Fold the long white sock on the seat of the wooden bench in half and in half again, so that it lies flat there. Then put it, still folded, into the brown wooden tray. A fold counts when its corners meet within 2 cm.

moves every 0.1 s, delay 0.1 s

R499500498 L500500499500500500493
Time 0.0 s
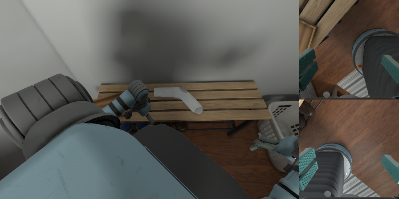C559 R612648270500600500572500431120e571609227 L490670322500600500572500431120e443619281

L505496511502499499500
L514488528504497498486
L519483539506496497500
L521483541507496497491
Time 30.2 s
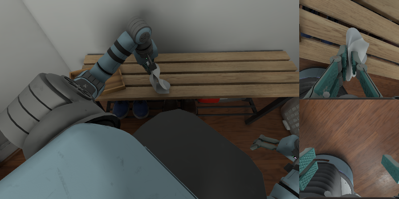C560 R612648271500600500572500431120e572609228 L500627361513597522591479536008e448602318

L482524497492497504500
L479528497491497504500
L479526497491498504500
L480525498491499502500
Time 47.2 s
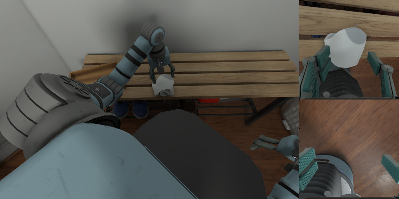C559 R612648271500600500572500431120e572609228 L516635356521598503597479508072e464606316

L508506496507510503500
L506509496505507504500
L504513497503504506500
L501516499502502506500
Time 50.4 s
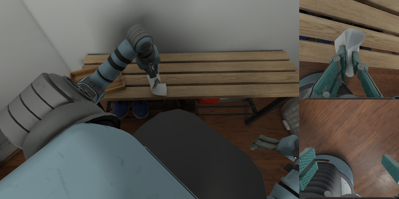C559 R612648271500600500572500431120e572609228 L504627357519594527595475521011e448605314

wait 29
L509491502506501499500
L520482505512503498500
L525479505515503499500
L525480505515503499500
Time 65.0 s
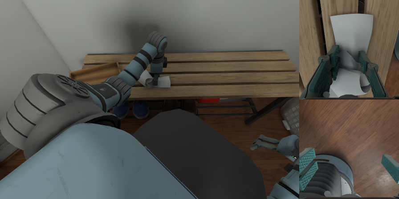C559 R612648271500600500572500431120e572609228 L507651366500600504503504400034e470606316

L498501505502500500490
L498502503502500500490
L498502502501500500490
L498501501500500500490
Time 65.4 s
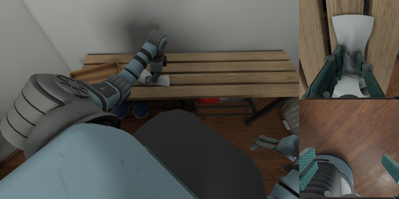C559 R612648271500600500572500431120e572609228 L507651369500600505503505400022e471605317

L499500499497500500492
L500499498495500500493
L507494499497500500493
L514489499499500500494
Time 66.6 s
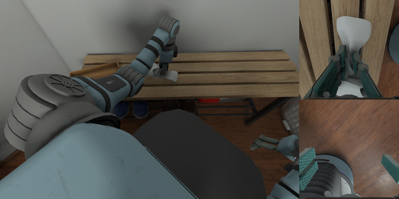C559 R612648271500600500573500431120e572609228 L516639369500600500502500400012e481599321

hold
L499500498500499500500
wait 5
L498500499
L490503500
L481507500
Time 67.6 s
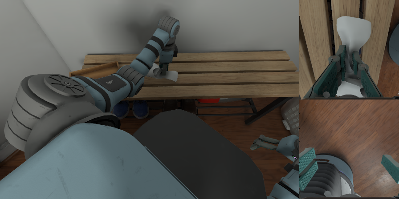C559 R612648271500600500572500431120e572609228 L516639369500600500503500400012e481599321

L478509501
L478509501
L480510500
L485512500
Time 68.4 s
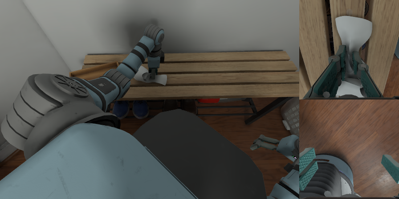C560 R612648271500600500572500431120e572609228 L504650370500600499503499400019e469603319

L499500487
L499501487500500498534
L499503487500500497500
L500501488500500497500
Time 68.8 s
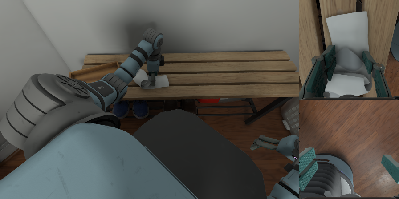C559 R612648271500600500572500431120e572609228 L504650365502600499502499400060e467605317

L501490493501500497500
L502478497501499497500
L503474499500498497500
L504477500500497497500
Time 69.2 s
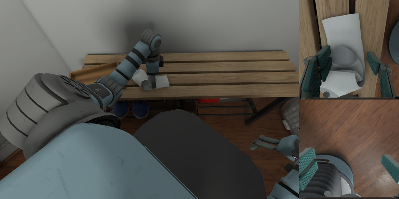C560 R612648271500600500572500431120e572609228 L505646362507600501503501400072e463606316

L504485501500492498497
L503493501499487499500
L504497501499484499496
L503499502499483499497
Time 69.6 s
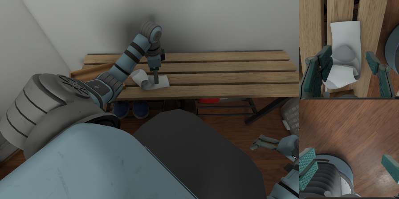C559 R612648271500600500572500431120e572609228 L506639363509600502515500401069e463604318

L503499502498483500500
L503499502497483500500
L503499502498483499500
L503499501498483499495
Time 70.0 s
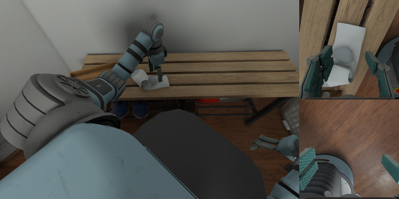C560 R612648271500600500572500431120e572609228 L508638364510600500543496410066e466603319

L503499502498482500500
L504499502499482500500
L504499501499483500500
L503499501499483501496
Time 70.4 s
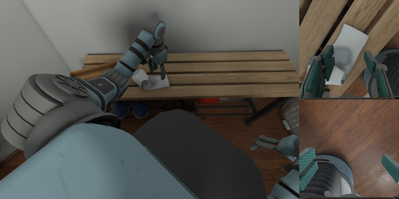C560 R612648271500600500572500431120e572609228 L510638365510600500563494423061e468602320

L503499502499483501500
L504499502499483501500
L503499501499483501500
L503499501499483501496
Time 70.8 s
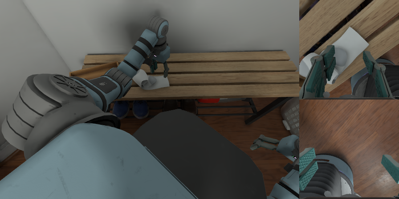C560 R612648271500600500572500431120e572609228 L512638367508600500581494442057e472601321

L503499502499483501500
L504499502499482502500
L504499501499482502500
L503499501500483501495
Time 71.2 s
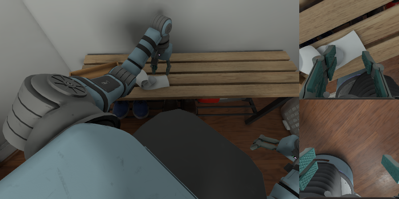C560 R612648271500600500572500431120e572609228 L514637368506600500594495466053e476600321

L503499502500483501500
L503499501500483501500
L503499501500483501500
L503499501500484501500
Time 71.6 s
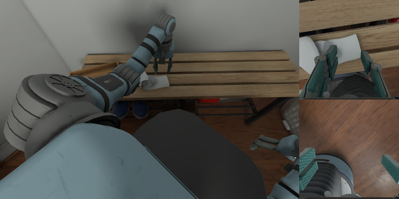C560 R612648271500600500572500431120e572609228 L515637369503600500600497492048e479599322

L502499500500489501500
L501500499500496500497
L500500499500500500497
hold
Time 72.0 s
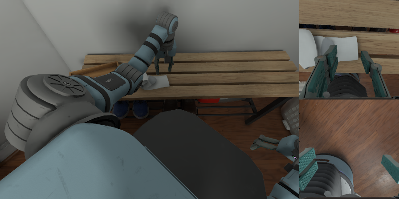C559 R612648271500600500572500431120e572609228 L516637370502600500600498508048e481598322

hold
hold
L500511495501497500503
L502522492501494501505
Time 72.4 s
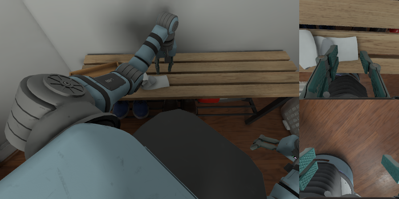C559 R612648271500600500572500431120e572609228 L517639369502600500600498510045e481599321

L503524491500494501500
L503523491500494501500
L501520494500496501500
L500516496
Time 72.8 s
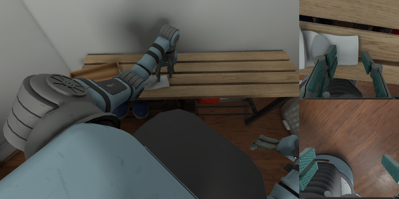C559 R612648271500600500572500431120e572609228 L518648367500600500598500517050e482601318

L499513498501499500500
L499511498501499500490
L499507498
L499505498500500499480
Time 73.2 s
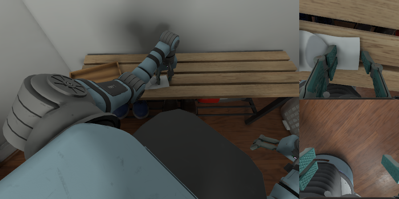C559 R612648271500600500572500431120e572609228 L518652367499600500598501519048e482603317

L500505497
hold
hold
L501505497500500499490
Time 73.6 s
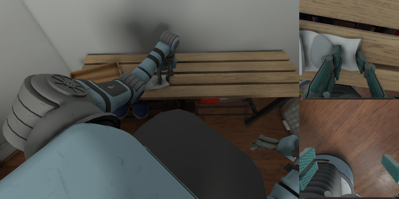C559 R612648271500600500572500431120e572609228 L518652367499600500598501519031e482603317

hold
hold
L500506498499500499497
L500505498499500499490
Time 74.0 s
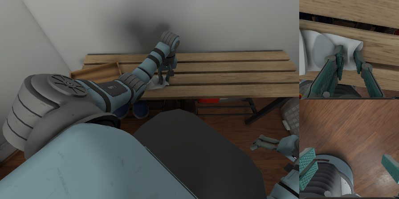C559 R612648271500600500572500431120e572609228 L518652367499600500598501519022e482603317

L500506497500500499490
L499506497500500499493
L499506497500500499494
L500506497501500498500
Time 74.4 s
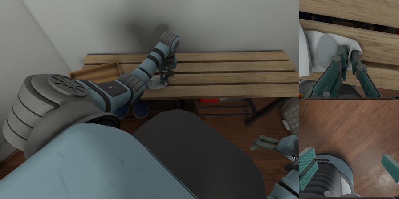C559 R612648271500600500572500431120e572609228 L518652366500600500598500518008e482603317

L499505497502500498500
L499503497502500498500
L499494497502500497500
L499482498503500497500
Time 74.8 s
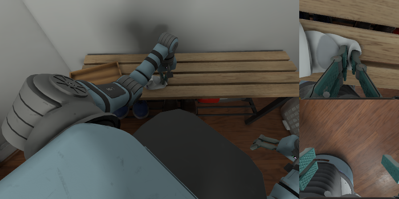C559 R612648271500600500573500431120e572609228 L518652366502600503598497518007e480605315

L499474499503500497500
L500471499504500497500
L504470501507501497500
L507468503509502497500
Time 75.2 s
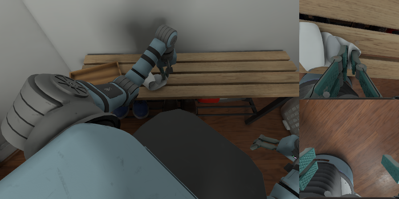C560 R612648271500600500573500431120e572609228 L518640365507599510598491517006e477605315

L510468504512502498500
L513466506515502499500
L515466507515503500500
L515465507515503501500
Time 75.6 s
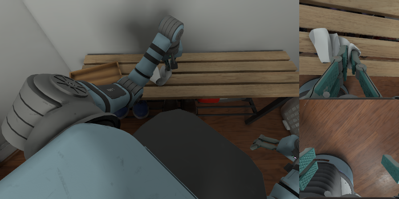C559 R612648271500600500573500431120e572609228 L523626368510595529598486512006e481605314

L515464507514502502500
L515466506513502503500
L516465506513503504500
L515467506512503504500
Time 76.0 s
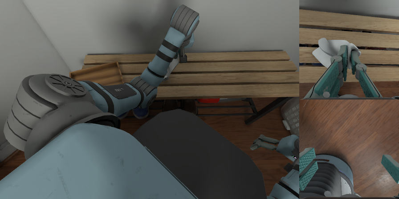C560 R612648271500600500572500431120e572609228 L531609372508587549599488504006e495601311

L509479504508502502500
L503493501
L499499499501500500500
hold
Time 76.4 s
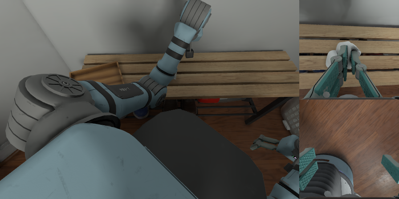C559 R612648271500600500572500431120e572609228 L533604373507584554599490502006e499599311

hold
L500500499
R499498499 L500498499
R499494499e503490503 L499493499e503491501
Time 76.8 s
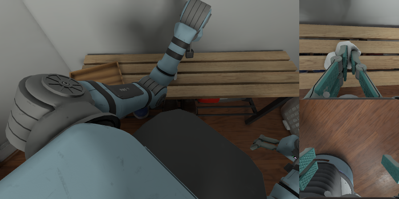C559 R612648271500600500572500431120e572609228 L533603373507584554599490502006e500599310

R500488499e503483503 L499487499e502484501
R500482499e504478503 L499482499e502479501
R499477499e504476504 L499477499e503476502
R499475499e504475504 L499475499e504475502
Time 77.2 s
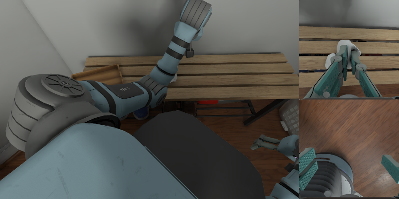C560 R612647271500600500573500431120e572610228 L533603373507584554599490502006e500600311

R499478499e504476504 L500478498e503476501
R499481499e503476503 L500480498e502478501
R499481499e503476503 L499480499e502477501
R499480498e504476503 L499480499e502477501
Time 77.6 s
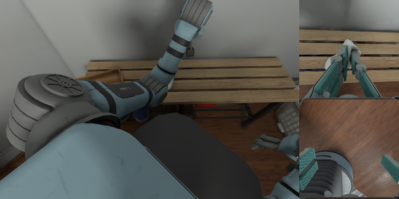C560 R612646271500600500573500431120e572609228 L533601373507584555599490502006e500599311

R499481498e504476503 L499481499e502478501
R500481499e504476503 L499481499e502478501
R500481499e504476504 L499481499e502478501
R499481499e503476504 L500480498e503477501
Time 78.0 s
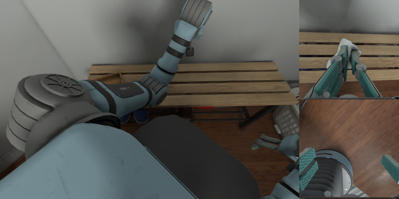C560 R612646270500600500572500431120e572609228 L533602373507584554599490502006e500599311

R499481498e503476503 L499480498e503477501
R499480499e504475503 L499480499e502477501
R499480499e504475504 L499480499e502477501
R499482499e504476504 L499482498e502478501
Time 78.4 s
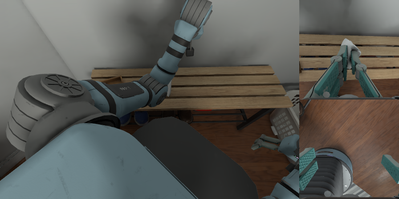C559 R612646270500600500572500431120e572610228 L533602373507584554599490502006e500599311

R499485498e503477503 L499485498e501480499
R499491498e503481503 L500490499e501484499
L500496499
R500500499
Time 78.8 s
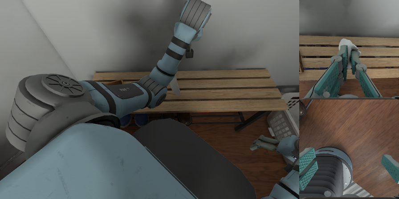C559 R612648270500600500572500431120e571609227 L533603373507584555599490502006e499599310

hold
R499499499
hold
hold
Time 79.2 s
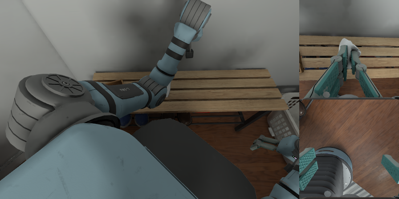C560 R612648270500600500572500431120e571609227 L533603373507584554599490502006e499599310

hold
hold
hold
hold
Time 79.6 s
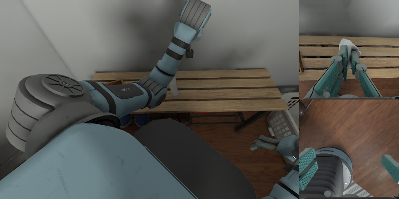C560 R612648270500600500572500431120e571609227 L533603373507584554599490502006e499599310

hold
hold
hold
hold
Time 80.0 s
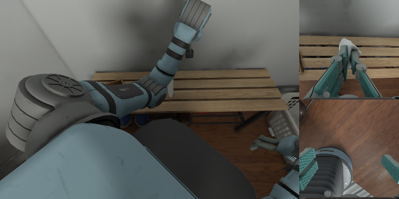C559 R612648270500600500572500431120e571609227 L533603373507584554599490502006e499599310

hold
hold
hold
hold
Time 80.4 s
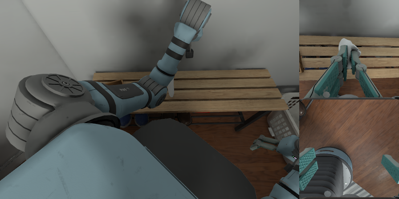C559 R612648270500600500572500431120e571609227 L533603373507584554599490502006e499599310

hold
hold
hold
hold
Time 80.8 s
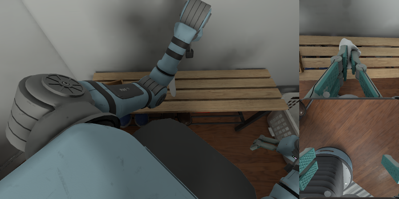C559 R612648270500600500572500431120e571609227 L533603373507584554599490502006e499599310

hold
hold
hold
hold
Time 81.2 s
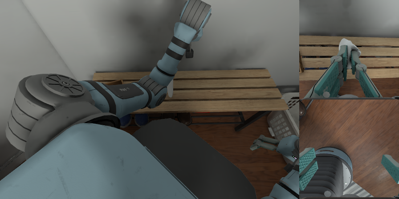C559 R612648270500600500572500431120e571609227 L533603373507584554599490502006e499599310

hold
hold
hold
hold
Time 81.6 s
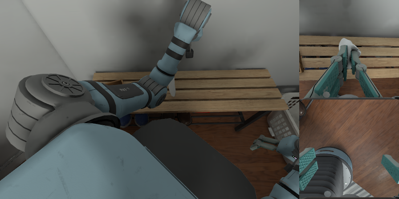C559 R612648270500600500572500431120e571609227 L533603373507584554599490502006e499599310

hold
hold
hold
hold
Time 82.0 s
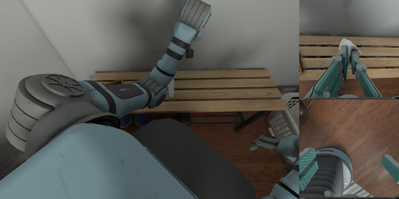C559 R612648270500600500572500431120e571609227 L533603373507584554599490502006e499599310

hold
hold
hold
hold
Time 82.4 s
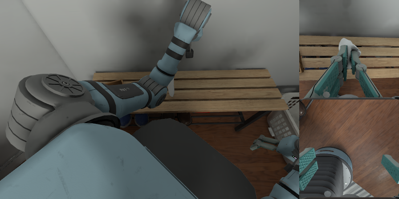C559 R612648270500600500572500431120e571609227 L533603373507584554599490502006e499599310

hold
hold
hold
hold
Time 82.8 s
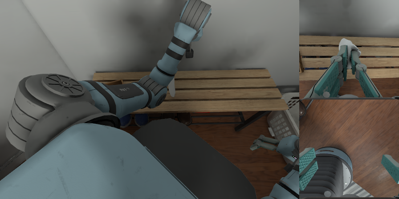C559 R612648270500600500572500431120e571609227 L533603373507584554599490502006e499599310

hold
hold
hold
hold
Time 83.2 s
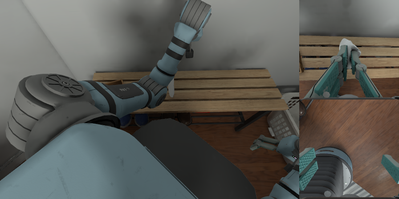C559 R612648270500600500572500431120e571609227 L533603373507584554599490502006e499599310

hold
hold
hold
hold
